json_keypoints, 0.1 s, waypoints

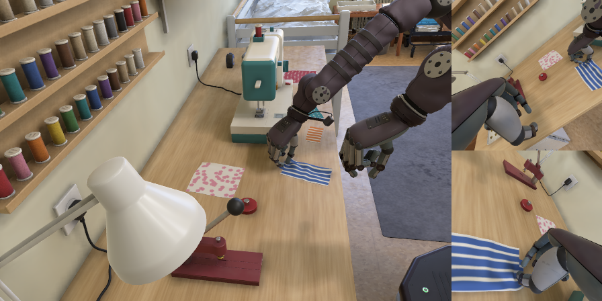R 722 -87 14, 4 -16 -99, 72 69 -8, 0, tips 15 28 140, 15 52 139, 7 35 80, -9 32 70, -22 31 63. L 544 203 203, 0 0 -100, -100 0 0, 8, tips 15 -24 139, 15 -60 141, 7 -35 80, -9 -32 70, -22 -32 62. Camera 677 841 674, 20 -81 -55, -98 -19 -8
{"right": {"points": [716.5, -68.2, 132.7, 714.3, -93.9, 15.1, 728.9, -80.1, 13.5], "thumb": [15.0, 28.3, 139.7], "index": [15.4, 52.1, 139.0], "middle": [6.7, 34.8, 80.0], "ring": [-8.8, 32.3, 70.4], "little": [-22.1, 31.4, 62.7]}, "left": {"points": [543.5, 202.7, 323.3, 529.5, 202.6, 203.3, 557.7, 202.6, 203.3], "thumb": [14.9, -24.2, 139.5], "index": [15.2, -60.0, 140.6], "middle": [6.8, -34.8, 80.1], "ring": [-8.9, -31.8, 69.8], "little": [-22.2, -32.0, 62.3]}}

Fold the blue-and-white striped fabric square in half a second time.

{"right": {"points": [709.4, -75.5, 129.1, 709.1, -99.8, 10.6, 730.9, -78.7, 10.1], "thumb": [15.1, 24.1, 139.7], "index": [14.3, 66.2, 142.7], "middle": [6.6, 35.8, 79.9], "ring": [-8.8, 33.1, 70.2], "little": [-22.1, 31.4, 62.8]}, "left": {"points": [543.6, 203.2, 323.1, 529.0, 203.1, 203.1, 558.1, 203.0, 203.1], "thumb": [14.4, -23.5, 139.7], "index": [14.7, -59.3, 140.9], "middle": [6.7, -35.5, 79.5], "ring": [-8.9, -32.2, 69.5], "little": [-22.3, -31.6, 61.5]}}
